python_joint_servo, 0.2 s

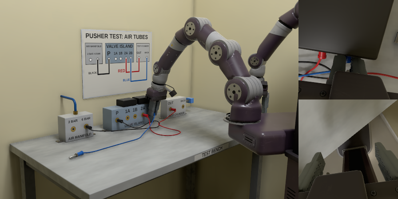R joints -40 10 9 126 0 34 40, 285 0 94, 0 0 -100, 0 -100 0, 94. L joints 26 35 10 91 -3 30 7, 501 408 58, 21 13 -97, 50 -87 -1, 14. Torso joints 653. Base. Camera -932 766 393, 96 -23 -18, -23 -97 1
right.servo_j([-0.698, 0.174, 0.164, 2.202, -0.001, 0.601, 0.699])
right.gripper.move(0.094)
left.servo_j([0.449, 0.604, 0.181, 1.591, -0.052, 0.524, 0.116])
left.gripper.move(0.014)
torso.move(0.653)
base.move(0.000, 0.000, 0.000)

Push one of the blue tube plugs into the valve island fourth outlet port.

right.servo_j([-0.697, 0.179, 0.163, 2.198, -0.001, 0.604, 0.698])
left.servo_j([0.450, 0.609, 0.182, 1.582, -0.055, 0.505, 0.119])
left.gripper.move(0.000)
